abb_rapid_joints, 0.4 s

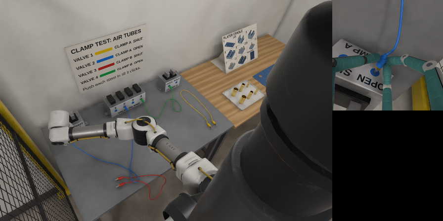R joints 74 3 -87 64 57 -77 -24, 742 77 914, 32 -1 -95, 3 100 0, 6, tips 0 -21 199, 4 1 199, -4 1 200. Torso joints 430. Base. Camera -12 76 1955, 47 -42 -78, -59 -81 8
MoveAbsJ [74.2,2.6,-86.9,64.0,57.1,-76.8,-23.7], vmax, fine, tool0;
g_MoveTo 6.5;
Set_thumb [0.0,-20.7,198.5];
Set_index [3.9,0.9,199.0];
Set_middle [-4.0,1.3,199.9];
Set_torso [429.6];
Set_base [0.0,0.0,0.0];

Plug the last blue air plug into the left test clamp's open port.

MoveAbsJ [74.4,2.0,-86.8,62.4,57.3,-76.4,-24.5], vmax, fine, tool0;
g_MoveTo 12.1;
Set_thumb [0.0,-11.4,196.2];
Set_index [-10.2,-6.1,192.9];
Set_middle [12.1,-6.8,192.7];
Set_base [-0.1,-0.1,0.0];
